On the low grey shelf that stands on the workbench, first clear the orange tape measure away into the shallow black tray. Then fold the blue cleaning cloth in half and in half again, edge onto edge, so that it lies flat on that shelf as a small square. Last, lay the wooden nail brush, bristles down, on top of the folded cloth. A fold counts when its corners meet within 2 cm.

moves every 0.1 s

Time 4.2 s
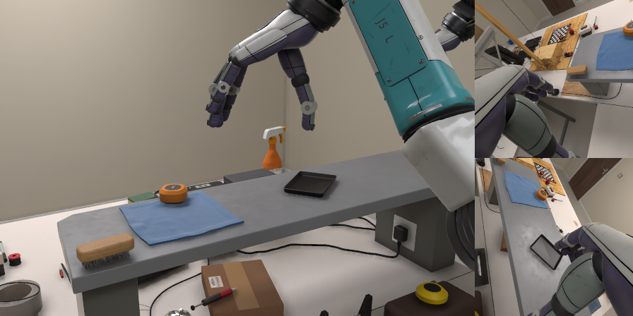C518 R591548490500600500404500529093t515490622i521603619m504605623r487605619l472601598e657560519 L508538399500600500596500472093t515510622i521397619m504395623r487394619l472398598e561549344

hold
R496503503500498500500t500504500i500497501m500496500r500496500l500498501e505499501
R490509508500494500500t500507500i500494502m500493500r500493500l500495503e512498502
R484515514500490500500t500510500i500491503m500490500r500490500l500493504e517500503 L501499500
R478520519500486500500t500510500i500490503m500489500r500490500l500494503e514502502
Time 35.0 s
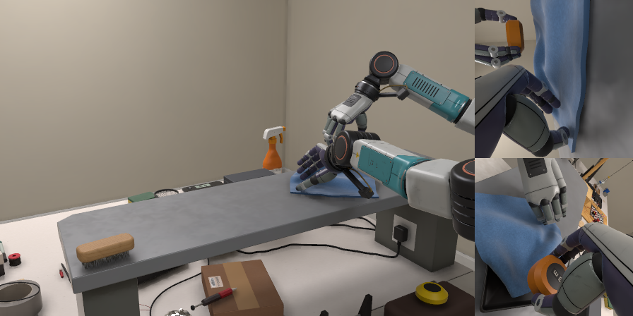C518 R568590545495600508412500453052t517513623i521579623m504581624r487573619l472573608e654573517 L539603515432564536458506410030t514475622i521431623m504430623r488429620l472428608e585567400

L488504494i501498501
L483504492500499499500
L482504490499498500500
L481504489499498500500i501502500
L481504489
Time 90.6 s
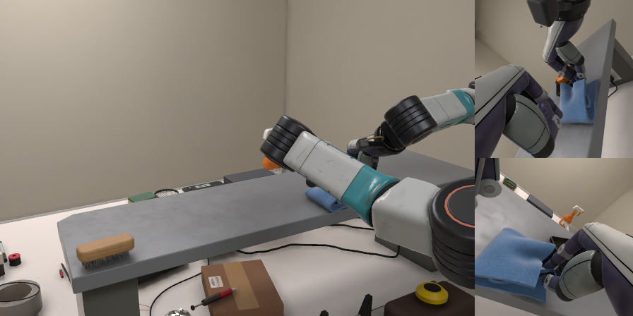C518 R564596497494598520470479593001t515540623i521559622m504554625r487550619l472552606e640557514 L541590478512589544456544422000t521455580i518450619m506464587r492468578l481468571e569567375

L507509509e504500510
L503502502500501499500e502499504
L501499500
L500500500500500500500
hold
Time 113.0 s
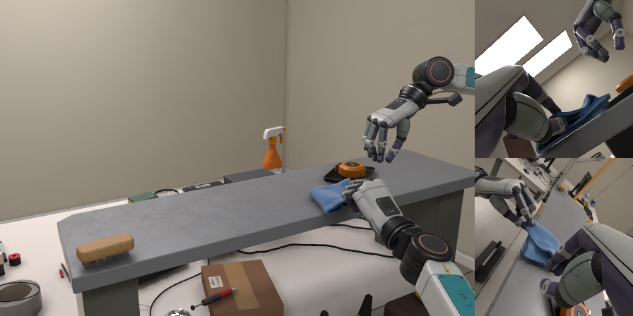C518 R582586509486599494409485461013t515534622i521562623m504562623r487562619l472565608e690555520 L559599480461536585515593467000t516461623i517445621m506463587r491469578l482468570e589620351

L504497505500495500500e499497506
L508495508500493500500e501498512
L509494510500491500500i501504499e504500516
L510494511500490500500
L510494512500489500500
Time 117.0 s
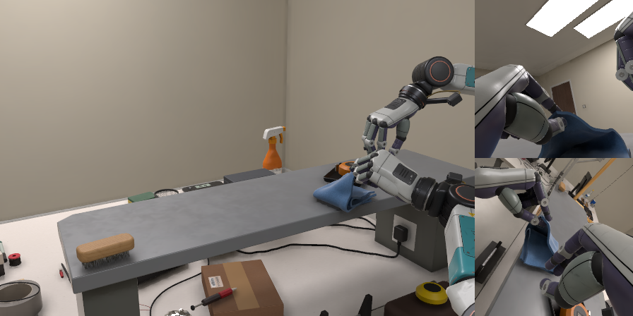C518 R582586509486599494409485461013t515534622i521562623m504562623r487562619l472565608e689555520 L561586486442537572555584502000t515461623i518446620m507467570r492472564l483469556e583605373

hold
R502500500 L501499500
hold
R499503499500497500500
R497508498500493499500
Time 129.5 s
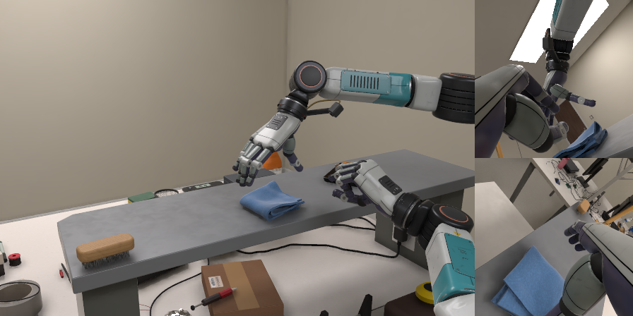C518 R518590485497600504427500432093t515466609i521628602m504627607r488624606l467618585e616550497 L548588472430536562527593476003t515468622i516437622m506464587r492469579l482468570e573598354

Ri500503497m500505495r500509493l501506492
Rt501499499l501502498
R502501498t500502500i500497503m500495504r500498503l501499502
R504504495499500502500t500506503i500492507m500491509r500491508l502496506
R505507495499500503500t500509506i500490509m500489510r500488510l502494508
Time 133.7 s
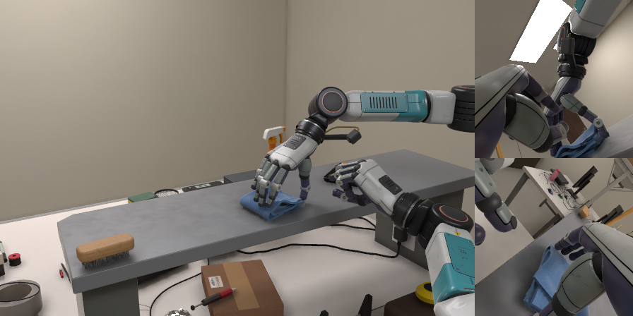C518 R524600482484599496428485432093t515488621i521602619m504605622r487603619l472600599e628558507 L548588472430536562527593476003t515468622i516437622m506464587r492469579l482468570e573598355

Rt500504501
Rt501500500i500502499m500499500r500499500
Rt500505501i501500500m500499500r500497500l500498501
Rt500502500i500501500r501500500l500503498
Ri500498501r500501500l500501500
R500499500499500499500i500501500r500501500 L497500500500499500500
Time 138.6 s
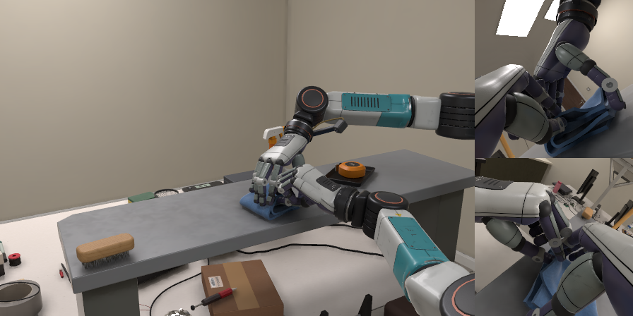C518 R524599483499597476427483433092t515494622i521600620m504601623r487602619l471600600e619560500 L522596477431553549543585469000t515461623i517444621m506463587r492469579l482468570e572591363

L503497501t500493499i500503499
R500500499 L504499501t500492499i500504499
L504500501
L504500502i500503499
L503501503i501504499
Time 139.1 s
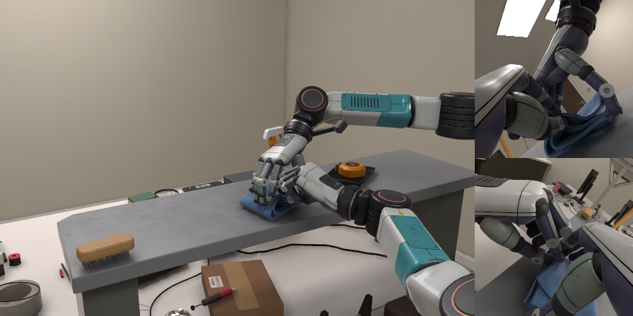C518 R524599483499597476427483433092t515494622i521600620m504601623r487602619l471600600e619560500 L523595478431553549543585470000t515460624i517445621m506462588r492469579l482468570e572592364

L503501502i501504499
L502500501
hold
Li500504499
hold
Lt500493497i500501500
Lt500489495i501505498m500502498r500500498
L501499499t501484493i502510497m500502496r500501496l501500497
L503499498t501482492i502512496l501501496
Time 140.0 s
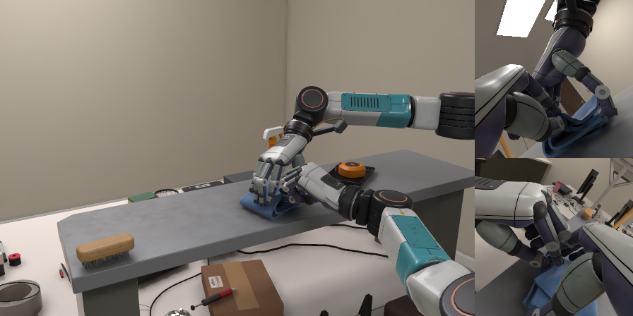C518 R524599483499597476427483433092t515494622i521600620m504601623r487602619l471600600e619560500 L524595479431553549543585470000t516460624i517445621m506463587r492469577l482468569e572592365

L504499497m501502496r500501496l502501496
L504499497m501502496r500501496l501501496
L504498498m500502496r500501496l501501496
L504498497m500502496r500501496l501501496
R500499500 L502499497m500502496r500501496l501500496
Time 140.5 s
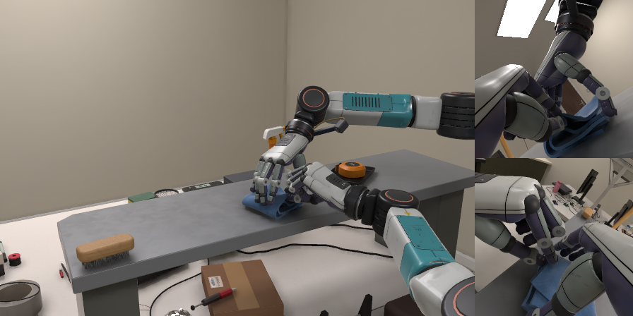C518 R524599483499597476427483433092t515494622i521600620m504601623r487602619l471600600e619560500 L526595478431553550543585470000t516460624i517446620m506464585r492471572l484470562e572593364

R499500499 L499500498m500502496r500501496
Lm500502496r500501496l500500498
Lm501502496r500501496l500500498
Lm501502496r500500496
Lm501501496l500499499
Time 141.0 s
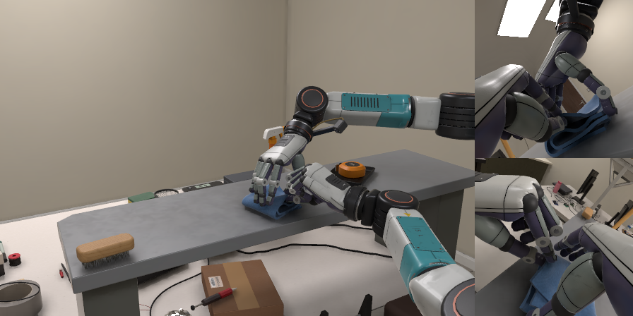C518 R524599483499597476428483433092t515493622i521600620m504601623r487602619l471600600e619560500 L526595478431553549543585470000t516460624i517446620m506465582r492472567l483470558e572593363

Lr500500497l500499499
L502500501500500501500m500501496r500500497
L502501501m500501496
L502503502501500502500m500501496r500499498
L501504502502500502500m500501496
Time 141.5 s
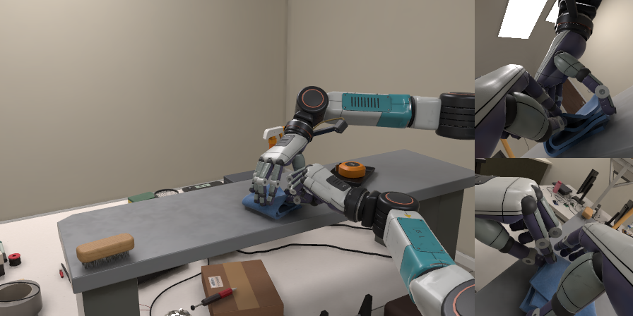C518 R524599483499597476427483433092t515493622i521600620m504601623r487602619l471600600e619560500 L526596478430551550542586470000t516460624i517446620m506465580r492472564l483469556e573593364

L501505502502500502500m500501496
L502505502502500502500m500501496
L502504501501501502500m501501496
L501503501m501501496
L500501500501500501500m500501496
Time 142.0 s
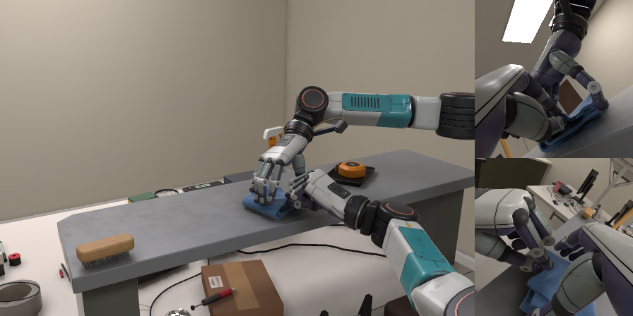C518 R524599483499597476427483433092t515493622i521600620m504601623r487602619l471600600e619560500 L527598479429548551539588472000t516460624i517446620m507466575r492471564l483469556e574596365

Le499498501
L501499500500500500500m500501497
Lm500501497
hold
R500499500500500501500t500501500i500499501m500498500r500498500l500499501
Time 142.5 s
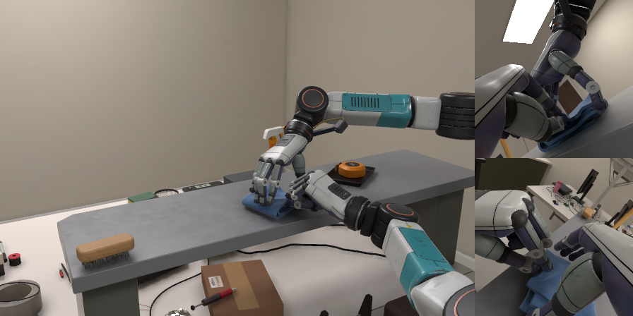C518 R524599483499597476427483433092t515494622i521600620m504601623r487602619l471600600e619561500 L527598479428547551538588473000t516460623i517446620m507467571r492471564l483469556e574595365

R502498501501500504500t500505500i500495501m500495500r500494500l501496502
R504497504501500506500t500508500i500492502m500491500r500491500l501494503
R504497507500500505500t500510500i500490502m500490500r500490500l501492503
R500498508498500504500t500511500i500498501m500489500r500490500l500491503
R497500507t500511500i500498501m500489500r500489500l500492503
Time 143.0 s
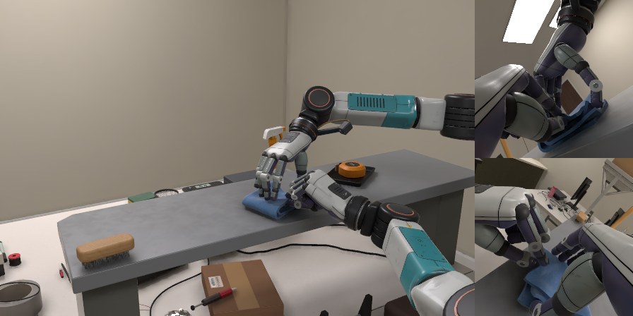C518 R524598486491597475429477433069t515506622i521592622m504588623r488588619l472589604e623562503 L527598479428547551538588473000t516460623i517446620m506467571r492471564l483469556e574595365

R497502506t500509500i500496501m500489500r500489500l500496502
R499501505t500507500i500492501m500489500r500489500l500496501
R500501504t500506500i500490501m500493500r500495500l500494501
R501501502t500506500i500489500m500495500r500495500l500492502
R502501501t500506500i500491500m500496500r500496500l500495501 L500500500
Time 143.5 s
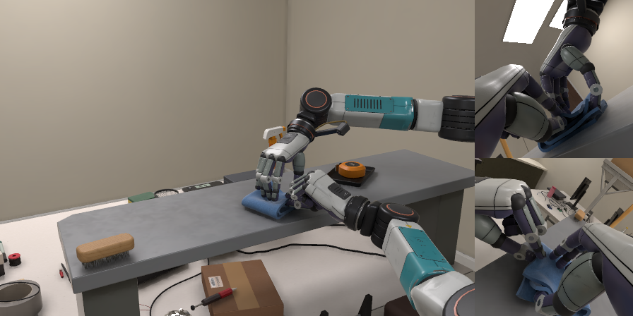C518 R524599488491596475429476433045t515517622i521579623m504575623r488576620l472580607e622562502 L527598479428547551538588473000t516460623i517446620m506467571r492471564l483469556e574595365

R503500502t500507500i500493500l500495501
R503500502t500499500i500502500m500497500r500497500l500495501
R503500502t500504499i500499500m500495500r500495500l500493501
R503500502499500501500t500511497i500494499m500492499r500493500l500492500
R503499502t501513497i500492499m500492499
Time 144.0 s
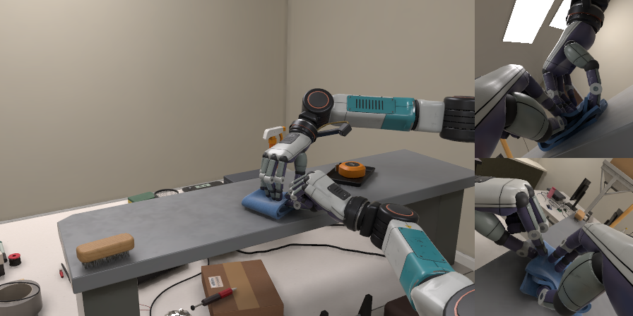C518 R525600489490596475429475434029t516526621i521573623m504567623r488568620l472570608e623563503 L527598479428547551538588473000t516460623i517446620m506467571r492471564l483469556e574595365

R503500502499500501500t500509498i500494499m500494499r500495500l500495500
R503501502499500501500t500502500r500496500l500496500
R503500503499501501500t499498501m500498500
R503499503498501502500t500496501r500498500l500497500
R503499502498500502500i500501500r500498500 L501499499
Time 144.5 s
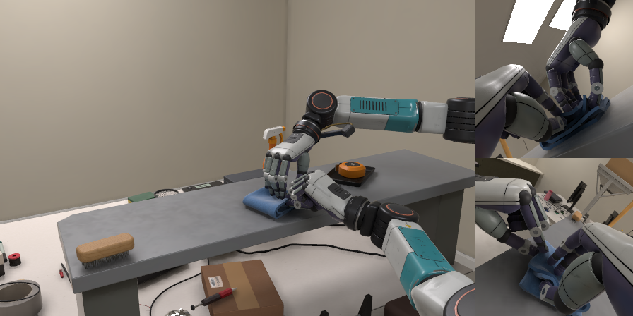C518 R526600491488595472430472435022t516529621i521569622m504562622r488563620l472564608e625564505 L527598479428547552538588473000t516460623i517446620m506467571r492471564l483469556e574595365

R503500502498500502500t500497501i500501501
R502500501498500502500m500500501
R502500501498500502500e503500502
R502500501498500502500i500499500m500499501r500498500l501498500
Rm500498500
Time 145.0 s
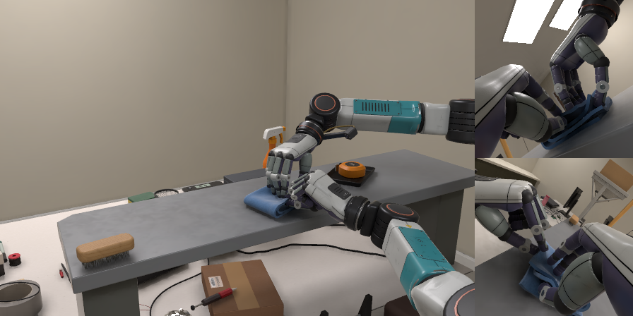C518 R527600491484594469431467436024t515527621i521570623m504562623r488561620l472563608e627565506 L527598479428547551538588473000t516460623i517446620m506467571r492471564l483469556e574595365

R501500500r500498500
Ri500499500l500499500
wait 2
Rr500499500
hold
R501499499503500497500t499493502i500507500m499508501r499509502l498508500
R501498500507500492500t499474502i500521499m499528502r499532502l495528497
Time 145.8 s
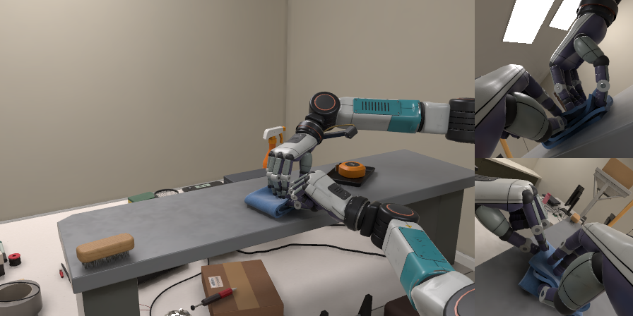C518 R528600491488595472430472435031t515523623i521573623m504565624r487564621l471566608e627564506 L527598479428547551538588473000t516460623i517446620m506467571r492471564l483469556e574595365

R501496500509500491500t499461498i500538493m500546497r500543498l499539490
R501496501509500491500t500464495i500530493r501536496l501536487
R501493501507499492500t501479494i500520493r501520496
R501489501504499494500i500509496m500511496r500513495l502509494
R500487500502500496500m500506498l501504497
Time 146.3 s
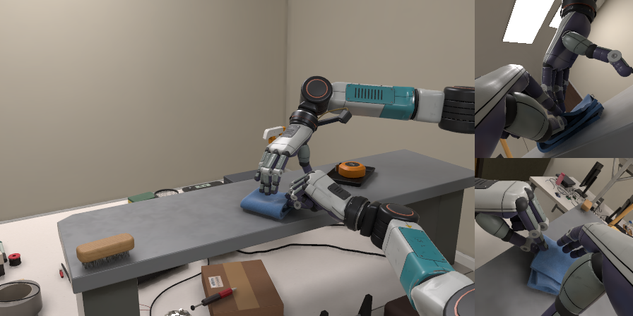C518 R528596492502599483427490432093t515484618i521610615m504610619r487610617l472607595e622558503 L527598479428547551538588473000t516460623i517446620m506467571r492471564l483469556e574595365

R498487500502500496500
R497489498502500496500 L500499500
R496491496502500496500 L500498499
R496494496502500496500 L501496500
R496496496502500497500 L501496501
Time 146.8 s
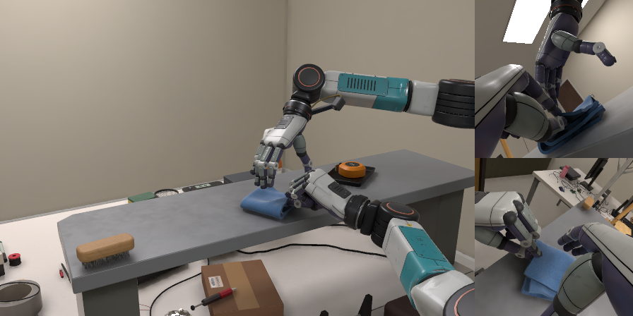C518 R527592491509599487427498432093t516483618i521611615m504612619r487613615l472609593e616553498 L527597479428547551538588473000t516460623i517446620m506467571r492471564l483469556e574595365

R497497496502500497500 L502496501
R497498496501500497500 L502497501
R498499495501500497500 L502497501
R499499496501500497500 L501497501
R501498497501500498500 L502498501
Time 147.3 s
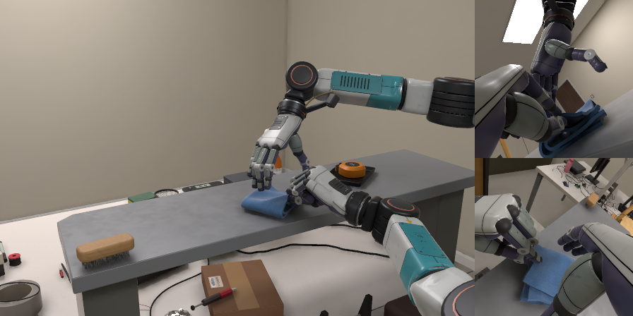C518 R525591490515598489427503432093t516483618i521611615m504612619r487613615l472609593e611552493 L527596480429547552538588472000t516460623i517446620m506467571r492471564l483469556e574594365

R503498497500500498500 L503498501
R503498498500500498500 L502499501
R502499497501500498500
R504499498501500498500
R506499499
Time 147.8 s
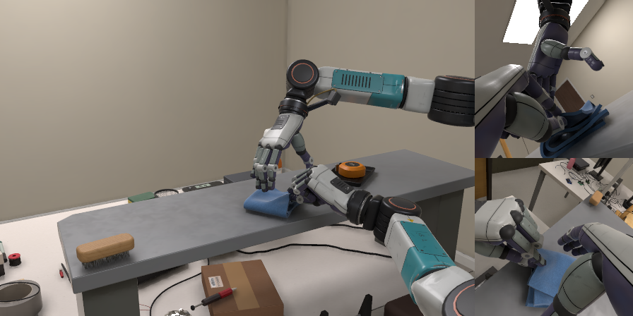C518 R527591488518598490427507432093t516483618i521611615m504612619r487613615l472609593e612551493 L528596480428547551538588473000t516460623i517446620m506467571r492471564l483469556e574594366

R506500501501500499500
R507502502
R507502502
R507502503
R505502502
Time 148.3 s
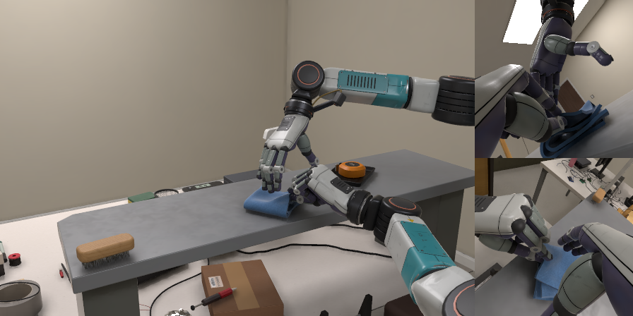C518 R531592490519598491427508432093t516483618i521611615m504612619r487613615l472609593e615552497 L528596481428547551538588473000t516460623i517446620m506467571r492471564l483469556e574594366

hold
hold
hold
R499499500499498502500t499501501m500499501r500501500l500494504e499498499
R498499500497496506500t499505503i500496503m500495503r500498502l500491506e502499503
R497499499496494509500t500508504i500493504m500492504r500494504l500490506 Le499501500
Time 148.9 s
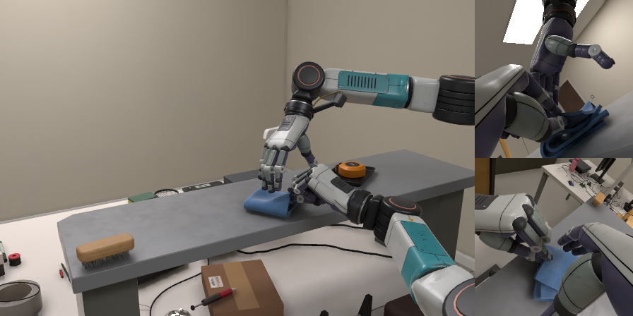C518 R530592489515598489429503430093t515484619i521610615m504611620r487613615l472604597e616551498 L528596481428547552538588473000t516460623i517446620m506467571r492471564l483469556e574595366

R497500500495493511500t500511503i500490505m500490503r500491504l500491505
R495498499494492513500i500490504m500489502r500489503
R496501499494492513500t500507500i500490503m500489500r500489501
R495500500494492513500t500504500i500492502m500489500r500490500l500498501
R495500500494492513500t500503500i500492502m500496500r500491500l500499500
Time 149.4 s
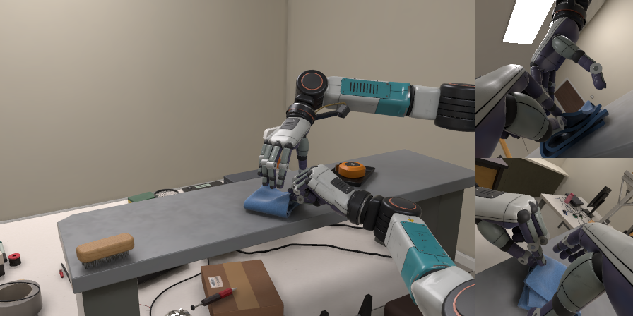C518 R527592489495598480442480421083t515497622i521595621m504594623r487597619l472595602e618556499 L528596481428547551538588473000t516460623i517446620m506467571r492471564l483469556e574594366

R496500499494492512500t500504500i500498501m500496500r500495500
R497500499495493511500t500505500i500497501r500496500
R497500499497495508500l500501500
R498500499498497505500t500504500l500502500
R499499499499498503500t500504500i500498500m500498500l500499501
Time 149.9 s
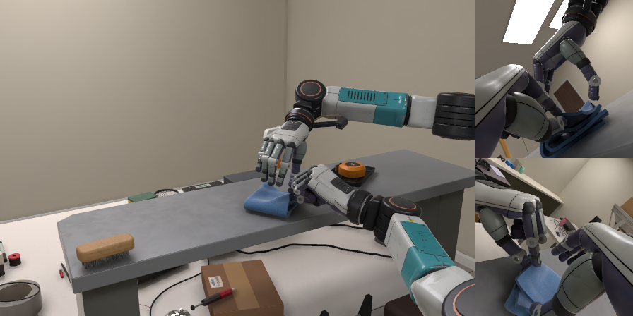C518 R524592489480594471456465417073t515503622i521590623m504591623r487591619l472595602e617560498 L528596481428547551538588473000t516460623i517446620m506467571r492471564l483469556e574594366

R501500500t500501500i500499500m500499500l500501499
R501505500t500501500i500499500l500499501
R501510500i500501500m500501500l500496502
R500512499
R500510500
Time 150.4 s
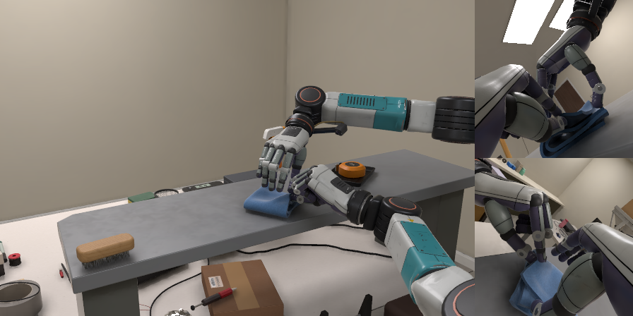C518 R524596488480593470457464417070t515505622i521590623m504590623r487591619l472591603e616563498 L528596481428547551538588473000t516460623i517446620m506467571r492471564l483469556e574594366

R500507500
R500506500
hold
hold
hold
Rt500499500 L499499500t501484494i502509497m500501501r499500500l500500502
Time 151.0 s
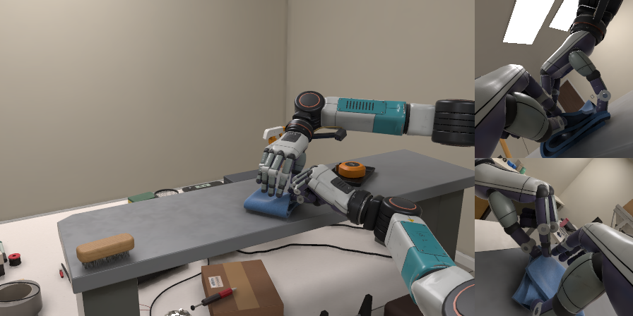C518 R524598488480593470457464417069t515506622i521590623m504590623r487591619l472590604e616564497 L528596481428547551538588473000t516460623i517446620m506467571r492471564l483469556e574594366

L498498501t500493496i500502499m500500506r499500504
Rt500498500 L498497501t499503498i498495501m500498512r499499509l500501509
L499497501t499506499i498492502m500497513r500499507l500499512
L500498502t499506499i498491502
L501498502i499495501m500498506r500499503l500498506
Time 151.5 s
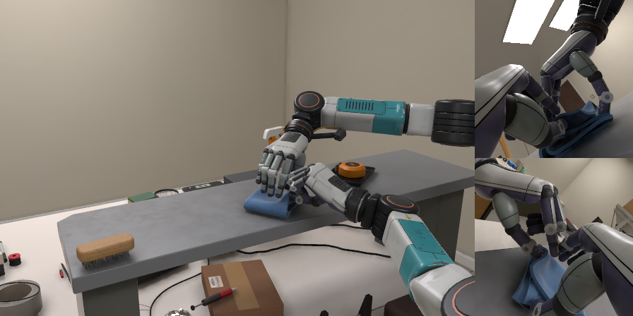C518 R524598488480593470457464417070t515505622i521590623m504590623r487591619l472590604e616564497 L527595481428547551539588473000t515465622i516439622m506465584r492470573l482469567e574594367

L502499504t500502500i500499500r500499503l500499502
L503500506r499499503l500499502
L504501507r500499502l500499502
R501500500 L504501507
L504501507r500500501
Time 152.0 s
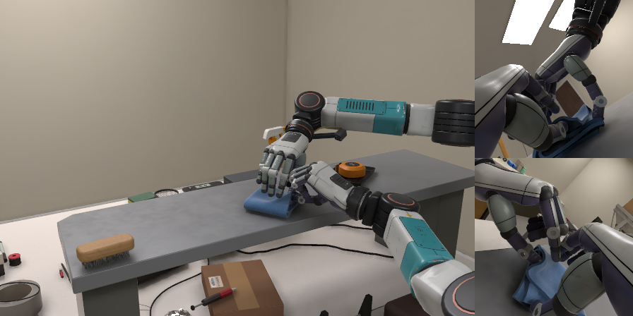C518 R524598489480593470457464417070t515505622i521590623m504590623r487591619l472590604e616564497 L529595484428547551538588473001t515467622i516438622m506464587r492468577l481468570e575594370

L505500507
R500500499 L504500505e500495506
L502500504e498492505
L502500503e497492504
L502500502e497493503
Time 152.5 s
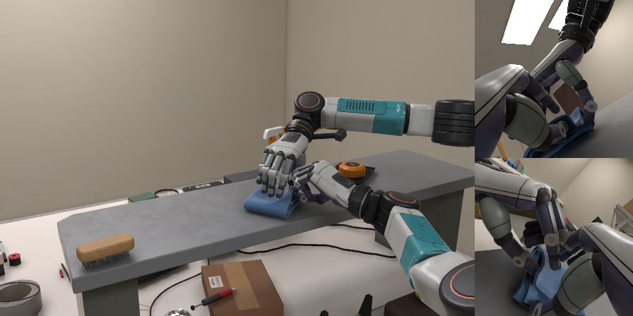C518 R524598488480593470457464417071t515505622i521590623m504590623r487591619l472590604e616564497 L530596487428547551538588473001t515467622i516438622m506464587r491469578l481467570e575592373

hold
L500499500
hold
hold
hold
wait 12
